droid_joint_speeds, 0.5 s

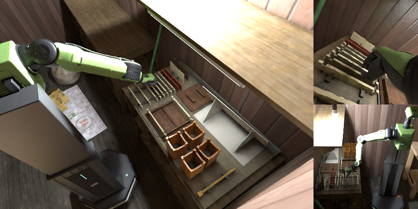R joints -43 58 90 -61 123, 186 -624 105, 0 -20 -98, 5 -98 20, 14, tips 15 32 124, 23 61 126, 7 62 125, -10 40 66. Torso joints 930. Base. Camera -668 -336 1054, 57 -20 -80, -43 -90 -8

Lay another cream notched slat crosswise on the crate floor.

[0.01, -0.01, -0.01, 0.01, -0.01, 0.85, 0.000, 0.000, 0.000, 0.000, 0.000, 0.000, 0.000, 0.000, 0.000, 0.000, 0.000, 0.000, -0.008, 0.000, 0.000, 0.000]
